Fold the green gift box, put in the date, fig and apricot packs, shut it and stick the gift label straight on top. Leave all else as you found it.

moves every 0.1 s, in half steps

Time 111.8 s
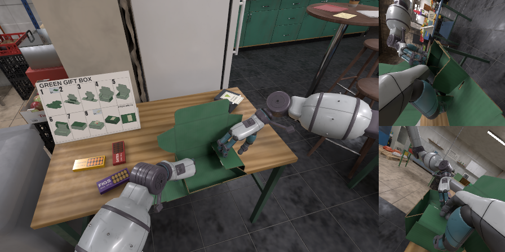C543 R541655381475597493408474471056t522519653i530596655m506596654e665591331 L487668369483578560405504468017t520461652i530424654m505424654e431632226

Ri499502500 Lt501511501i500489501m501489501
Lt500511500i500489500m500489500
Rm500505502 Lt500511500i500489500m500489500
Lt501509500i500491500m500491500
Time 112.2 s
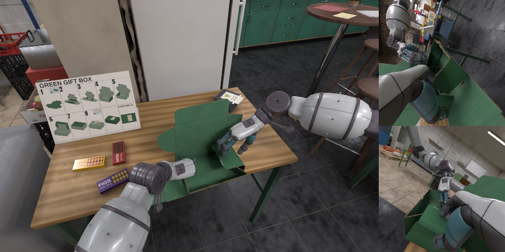C543 R541655381475597493408474471056t522519653i529597655m506595654e665591331 L487668369483578560405504468045t521475653i530409655m505410655e431632226

hold
Ri500501500m499506503
Lt500501500
hold
Ri501500500
hold
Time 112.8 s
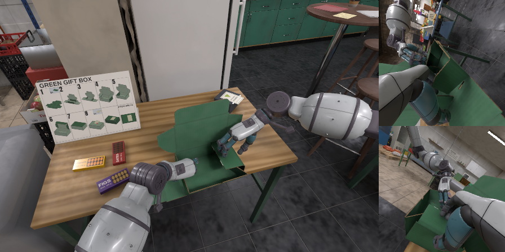C543 R541655381475597493408475471056t522519653i529597655m506596654e665591331 L487668369483578560405504468056t521480653i530404655m506404655e431632226

L498492501
Rm498506503 L501466497
Ri501499500 L498442494493500497500
L494434494483498492500
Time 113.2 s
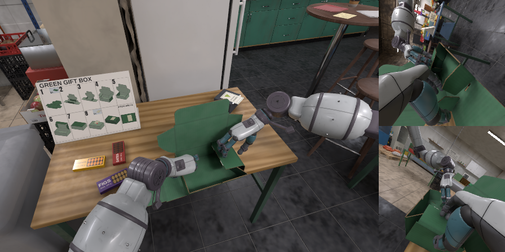C543 R541655381475597494408475471056t522519653i530597655m506596654e665591331 L487660368484580558405504468056t521480653i530404655m506404655e430630227

L483438497472496487500
Rm499507504 L478448500466496485500
L475454502462496482500
Ri500498500 L473456503462496482500
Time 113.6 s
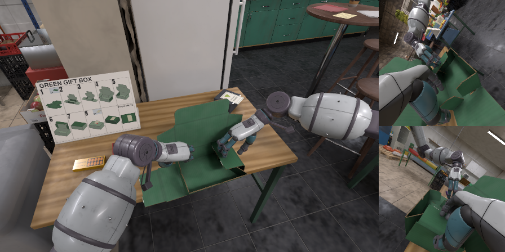C543 R541655381475597494408475471056t522519653i530597655m506596654e665591331 L483649366491592538407506464056t521480653i530404655m506404655e426623235

L473456503462496482500
L475456502462496482500
L476458504463496484500
Rm499508504 L477462506463496484500
